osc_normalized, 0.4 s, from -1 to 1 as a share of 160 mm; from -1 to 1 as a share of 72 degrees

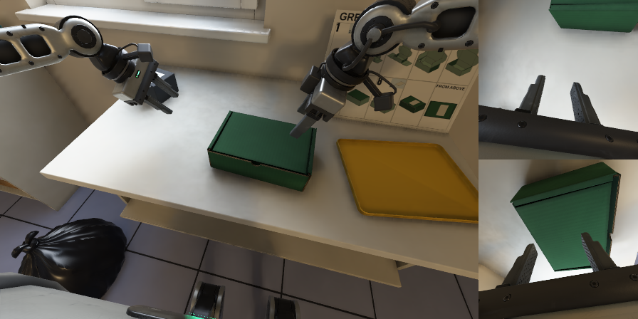R 480 -64 144, 17 29 -94, -97 20 -12, 67. L 526 271 123, 35 -45 -82, -89 11 -44, 40. Base. Camera 115 13 428, 63 11 -77, 17 -99 0

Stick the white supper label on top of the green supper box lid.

[0.157, -0.088, 0.034, 0.091, 0.062, 0.017, -0.23, 0.174, 0.643, 0.030, 0.042, -0.225, 0.032, 0.28, 0.000, 0.000, 0.000]
